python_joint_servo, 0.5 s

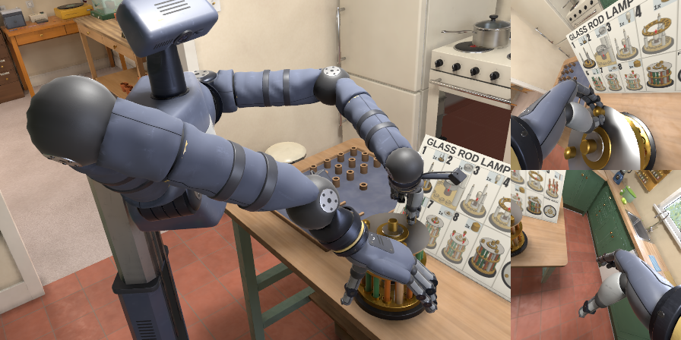R joints 6 135 -21 133 87 -22 49, 414 -372 340, 0 0 -100, 100 0 0, 96, tips 15 -12 123, 21 106 124, 4 106 125, -13 107 122, -28 104 102. L joints 91 -1 -106 72 -107 105 -37, 560 17 204, 0 0 -100, -33 -94 0, 13, tips 15 -31 124, 24 -58 125, 6 -59 125, -10 -43 56, -22 -42 51. Torso joints 779. Base. Camera 286 -917 892, -8 87 -49, 99 3 -11
right.servo_j([0.109, 2.363, -0.371, 2.315, 1.518, -0.388, 0.857])
right.gripper.move(0.096)
right.move_thumb(0.015, -0.012, 0.123)
right.move_index(0.021, 0.106, 0.124)
right.move_middle(0.004, 0.106, 0.125)
right.move_ring(-0.013, 0.107, 0.122)
right.move_little(-0.028, 0.104, 0.102)
left.servo_j([1.580, -0.012, -1.850, 1.261, -1.862, 1.830, -0.648])
left.gripper.move(0.013)
left.move_thumb(0.015, -0.031, 0.124)
left.move_index(0.024, -0.058, 0.125)
left.move_middle(0.006, -0.059, 0.125)
left.move_ring(-0.010, -0.043, 0.056)
left.move_little(-0.022, -0.042, 0.051)
torso.move(0.779)
base.move(0.000, 0.000, 0.000)

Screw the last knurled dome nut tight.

right.servo_j([0.121, 2.365, -0.373, 2.314, 1.544, -0.391, 0.832])
left.servo_j([1.636, 0.081, -1.893, 1.478, -1.973, 1.680, -0.858])
left.gripper.move(0.000)
left.move_thumb(0.015, -0.047, 0.119)
left.move_index(0.023, -0.053, 0.123)
left.move_middle(0.006, -0.051, 0.121)
left.move_ring(-0.010, -0.042, 0.056)
left.move_little(-0.021, -0.041, 0.051)
torso.move(0.776)
